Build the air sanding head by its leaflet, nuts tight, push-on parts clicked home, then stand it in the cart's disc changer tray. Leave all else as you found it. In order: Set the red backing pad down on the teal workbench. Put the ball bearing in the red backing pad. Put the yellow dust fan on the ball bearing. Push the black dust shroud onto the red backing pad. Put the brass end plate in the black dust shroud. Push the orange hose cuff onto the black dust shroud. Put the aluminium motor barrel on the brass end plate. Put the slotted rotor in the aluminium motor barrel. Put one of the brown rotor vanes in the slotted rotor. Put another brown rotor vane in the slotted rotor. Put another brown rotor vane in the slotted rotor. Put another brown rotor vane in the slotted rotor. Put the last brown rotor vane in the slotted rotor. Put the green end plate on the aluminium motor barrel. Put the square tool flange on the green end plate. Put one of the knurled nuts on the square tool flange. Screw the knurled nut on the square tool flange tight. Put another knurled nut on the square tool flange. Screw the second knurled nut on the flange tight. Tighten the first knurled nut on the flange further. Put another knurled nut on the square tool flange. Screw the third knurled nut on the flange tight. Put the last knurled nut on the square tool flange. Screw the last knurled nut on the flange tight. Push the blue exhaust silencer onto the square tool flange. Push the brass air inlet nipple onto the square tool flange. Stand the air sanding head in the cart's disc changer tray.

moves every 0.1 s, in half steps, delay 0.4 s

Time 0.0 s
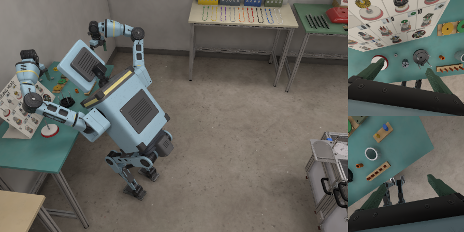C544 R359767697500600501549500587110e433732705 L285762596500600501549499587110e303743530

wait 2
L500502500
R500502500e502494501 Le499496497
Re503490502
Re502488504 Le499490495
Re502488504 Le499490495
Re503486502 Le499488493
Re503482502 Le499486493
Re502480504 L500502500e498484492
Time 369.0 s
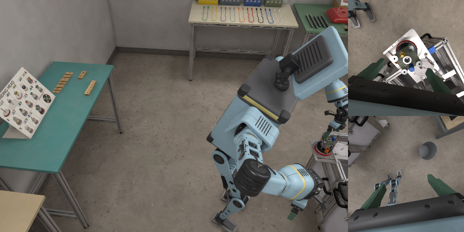C544 R635780392500600500445500417110e568691374 L759832551501600500585500553110e723729602

L452468480e497486505
L462476485e499490502
L482488492
L494498499
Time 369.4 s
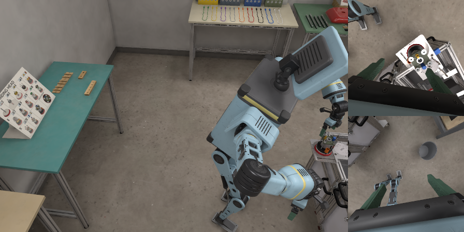C544 R634780392500600500445500417110e568691374 L745821545501600500585499553110e720727607

hold
hold
hold
hold
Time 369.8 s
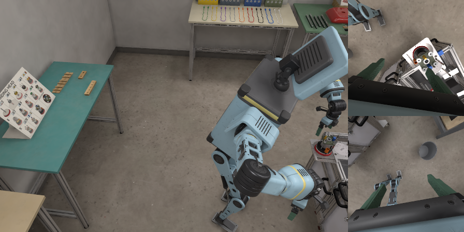C544 R634780392500600500445500417110e568691374 L738817542501600500585500553110e720726607

hold
hold
hold
hold
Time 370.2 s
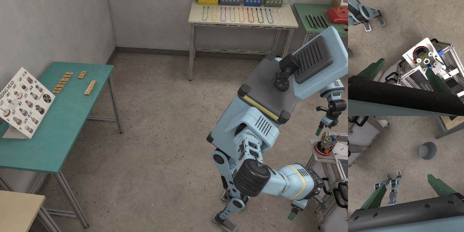C544 R635780392500600500445500417110e568691374 L738817542500600500585500553110e720726607

hold
hold
hold
hold
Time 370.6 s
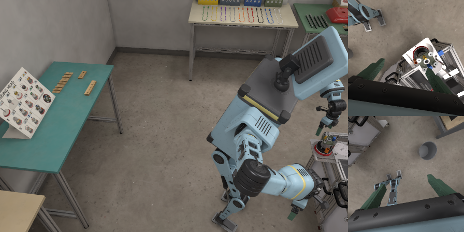C544 R635780392500600500445500417110e568691374 L738817542500600500585500553110e720726607

done
